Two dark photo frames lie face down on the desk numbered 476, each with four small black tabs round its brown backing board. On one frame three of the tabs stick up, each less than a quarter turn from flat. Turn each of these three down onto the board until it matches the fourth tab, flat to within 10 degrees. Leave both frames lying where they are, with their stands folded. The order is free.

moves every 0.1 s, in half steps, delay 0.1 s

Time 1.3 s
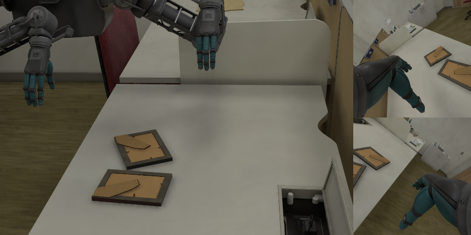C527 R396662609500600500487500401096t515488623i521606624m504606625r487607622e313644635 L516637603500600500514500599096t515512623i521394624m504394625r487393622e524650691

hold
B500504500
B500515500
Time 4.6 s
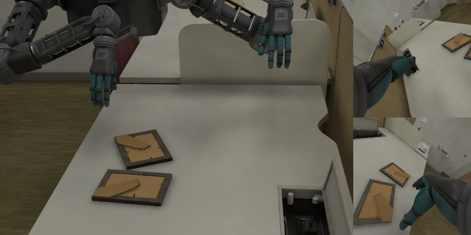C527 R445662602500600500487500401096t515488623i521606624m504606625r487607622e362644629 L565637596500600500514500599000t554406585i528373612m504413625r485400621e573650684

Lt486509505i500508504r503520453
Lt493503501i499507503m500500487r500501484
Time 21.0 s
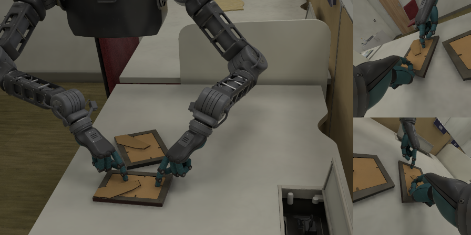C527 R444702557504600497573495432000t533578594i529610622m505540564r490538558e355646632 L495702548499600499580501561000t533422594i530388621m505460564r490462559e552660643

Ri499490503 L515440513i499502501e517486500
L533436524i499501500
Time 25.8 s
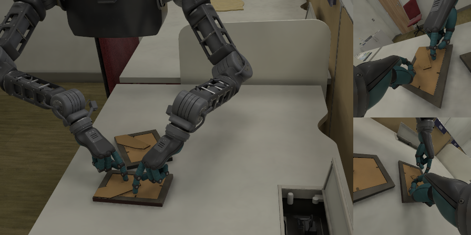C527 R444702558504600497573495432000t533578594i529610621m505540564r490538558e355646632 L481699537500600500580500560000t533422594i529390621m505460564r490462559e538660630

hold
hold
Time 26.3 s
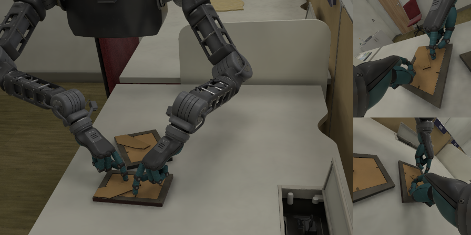C527 R444702558504600497573495432000t533578594i529610621m505540564r490538558e355646632 L481699537500600500580500560000t533422594i529390621m505460564r490462559e538660631

L501514507
L503514509
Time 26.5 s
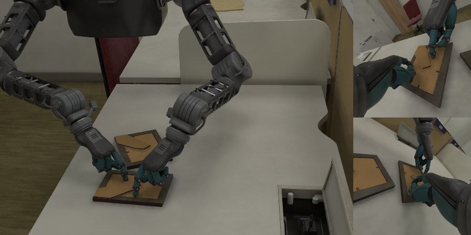C527 R444702558504600497573495432000t533578594i529610621m505540564r490538558e355646632 L481701537500600500580500560000t533422594i529390621m505460564r490462559e538660631

L505514509
L504514510
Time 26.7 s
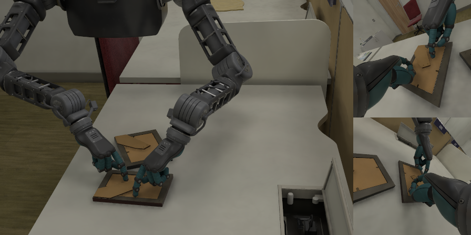C527 R444702557504600497573495432000t533578594i529610621m505540564r490538558e355646632 L481701537499600499580501560000t533422594i529389621m505460564r490462559e538660631

L503514509i499503501
Ri499489504 Li499505502
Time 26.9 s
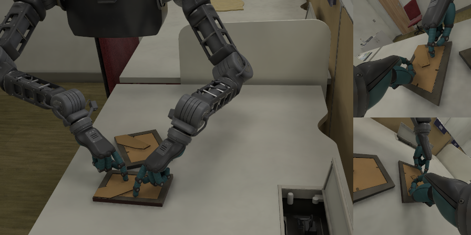C527 R444702557504600497573495432000t533578594i529610621m505540564r490538558e355646632 L481701537499600499580501560000t533422594i529387620m505460564r490462559e539661632

hold
hold
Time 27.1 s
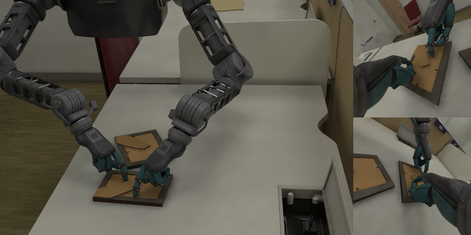C527 R444702557504600497573495432000t533578594i529610621m505540564r490538558e355646632 L481702537498600499580502560000t533422594i529386620m505460564r490462559e539661632

Li499506503
hold
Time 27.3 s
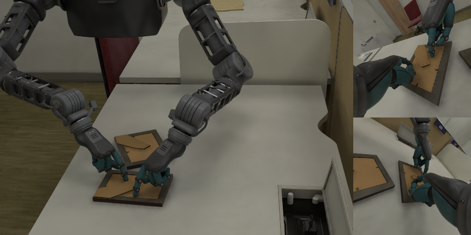C527 R444702557504600497573495432000t533578594i529610622m505540564r490538558e355646632 L481702537498600499580502560000t533422594i529387620m505460564r490462559e539661632

Ri499490503 Li499508503
hold
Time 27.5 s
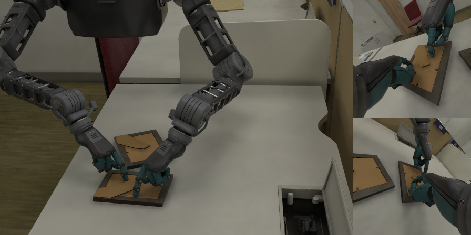C527 R444702557504600497573495432000t533578594i529609622m505540564r490538558e355646632 L481702537498600499580502560000t533422594i529387620m505460564r490462559e539661632

hold
L501512510i499509503
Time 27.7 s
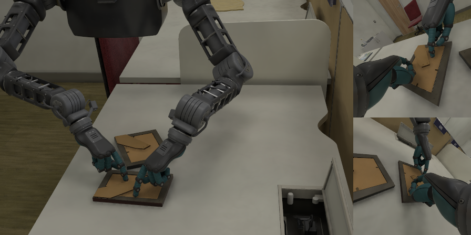C527 R444702557504600497573495432000t533578594i529610622m505540564r490538558e355646632 L481702537498600499580502560000t533422594i529388620m505460564r490462559e539661632

Ri498490503 L503512511
L504512513i499509503
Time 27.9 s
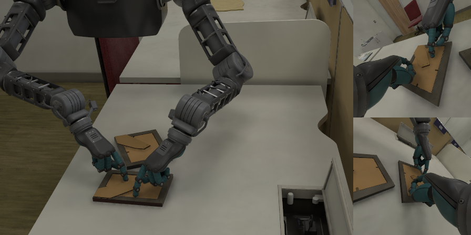C527 R444702557504600497573495432000t533578594i529609622m505540564r490538558e355646632 L481701537498600499580502560000t533422594i529388620m505460564r490462559e539661632

L505512514i499510503
L504512513
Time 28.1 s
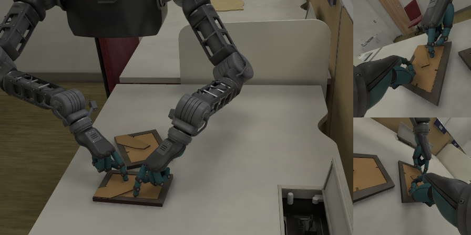C527 R444702557504600497573495432000t533578594i529609622m505540564r490538558e355646632 L481701538498600499580502560000t533422594i528388620m505460564r490462559e539661633

Li500510503
hold
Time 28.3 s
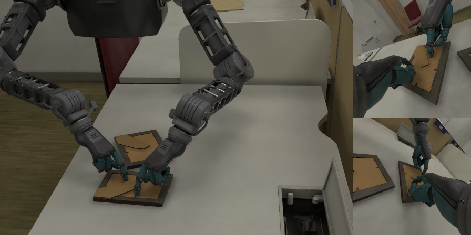C527 R444702557504600497573495432000t533578594i529609622m505540564r490538558e355646632 L481701538498600499580502560000t533422594i528390621m505460564r490462559e540661633

Li500509503
hold
R500512506 L501504507i500509504
R509486495i498491502 L499484501
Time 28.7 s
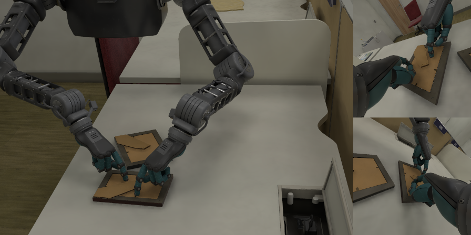C527 R444702557504600497574495432000t533578594i529609622m505540564r490538558e355646632 L481701538498600499580502561000t533422594i528390621m505460564r490462559e540661633

R515462486 L499464499i501509503
R507442487 L503446497i501504501
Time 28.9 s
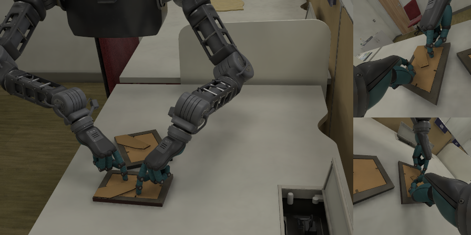C527 R445700557502600499573498432000t533578594i527603623m505540564r490538558e356645631 L481700539499600500580501560000t533422594i528397624m505460564r490462559e540661632

R495438494i501505499 L511442500i500496498
R480444505i502507498 L521446510i500492497
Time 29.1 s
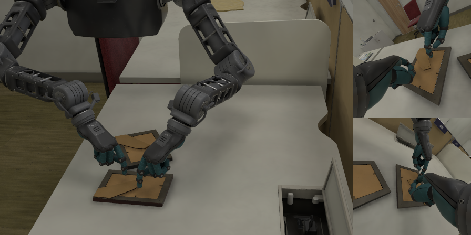C527 R445694556501600499573499432000t533578594i527601624m505540564r490538558e357642629 L482694538500600500580500560000t533422594i529399625m505460564r490462559e540659631

R471452511i502508498 L529454522i500492497
R463456510e463476505 L539458529
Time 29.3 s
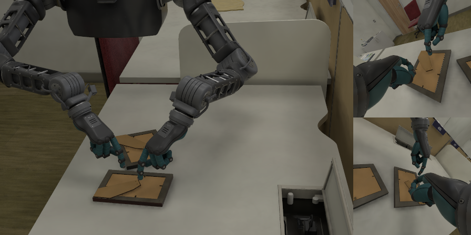C527 R444690556500600499573499432000t533578594i528605623m505540564r490538558e355640629 L483689539500600500580500560000t533422594i529395623m505460564r490462559e542658631

R454462510 L550462533
R446468513 L561468539
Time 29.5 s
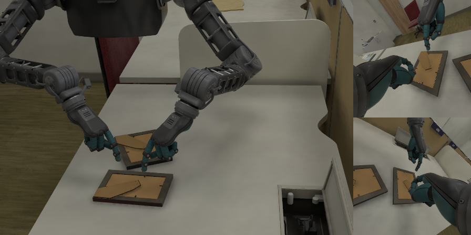C527 R439684557500600499573500432000t533578594i529609622m505540564r490538558e351638630 L488684543500600500580500560000t533422594i529391621m505460564r490462559e546656633

R437474518 L572476547
R427478519 L583482553
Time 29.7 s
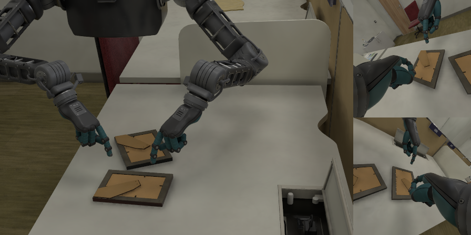C527 R435681558500600499573499432000t533578594i529609621m505540564r490538558e346636631 L493681545500600500580500560000t533422594i529390621m505460564r490462559e551655636

R432484515 L575486547
R457492507 L545492527
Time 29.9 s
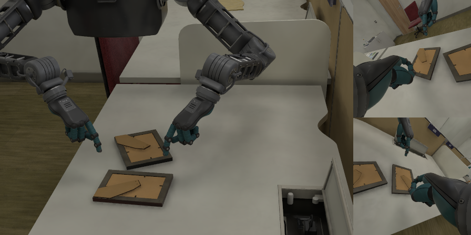C527 R426679561500600499573499432000t533578594i529609621m505540564r490538558e341636634 L504679552500600500580500560000t533422594i529390621m505460564r490462559e558653642

hold
hold
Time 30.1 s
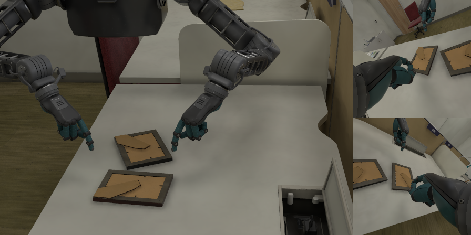C527 R422678561500600499573500432000t533578594i529609621m505540564r490538558e337635637 L507678555500600500580500560000t533422594i529390621m505460564r490462559e562651646

R501500499
hold
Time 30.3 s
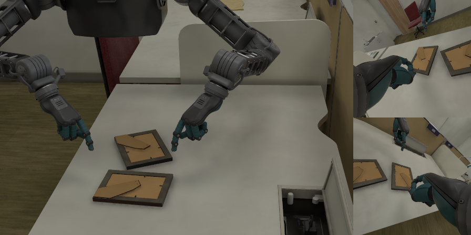C527 R422678561500600500573500432000t533578594i529609621m505540564r490538558e337635637 L507678554500600500580500560000t533422594i529390621m505460564r490462559e562651646

hold
hold
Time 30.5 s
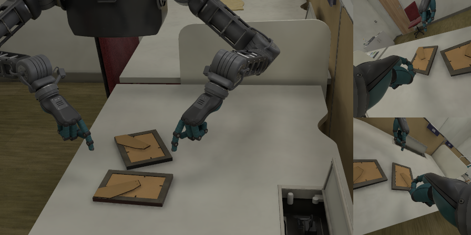C527 R423678561500600500573500432000t533578594i529609621m505540564r490538558e337635637 L507678554500600500580500560000t533422594i529390621m505460564r490462559e562651646

L500502497
hold
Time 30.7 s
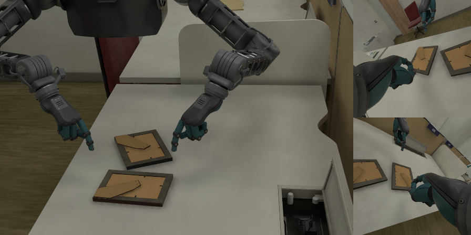C527 R423678561500600500573500432000t533578594i529609621m505540564r490538558e337635637 L507678554500600500580500560000t533422594i529390621m505460564r490462559e562651646

hold
hold
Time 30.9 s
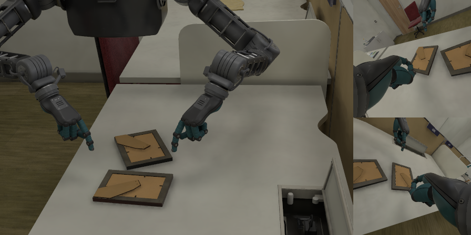C527 R423678561500600500573500432000t533578594i529609621m505540564r490538558e337635637 L507679554500600500580500560000t533422594i529390621m505460564r490462559e562651646

hold
hold
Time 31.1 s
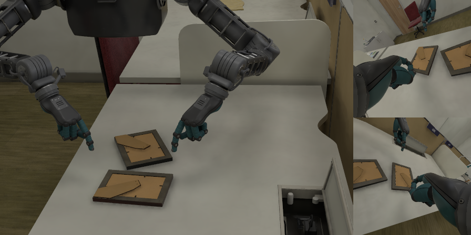C527 R423678561500600500573500432000t533578594i529609621m505540564r490538558e337635637 L507679554500600500580500560000t533422594i529390621m505460564r490462559e562651646

hold
hold
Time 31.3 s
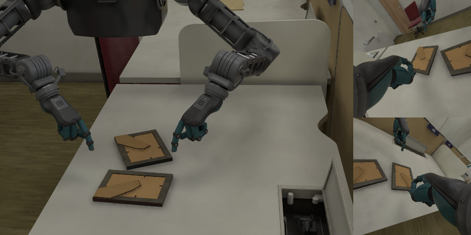C527 R423678561500600500573500432000t533578594i529609621m505540564r490538558e337635637 L507679554500600500580500560000t533422594i529390621m505460564r490462559e562651646

hold
hold
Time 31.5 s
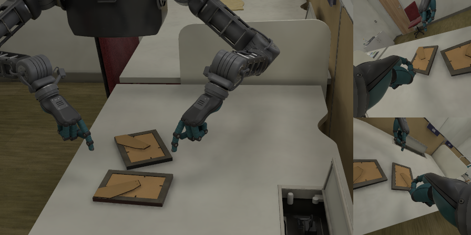C527 R423678561500600500573500432000t533578594i529609621m505540564r490538558e337635637 L507679554500600500580500560000t533422594i529390621m505460564r490462559e562651646

done
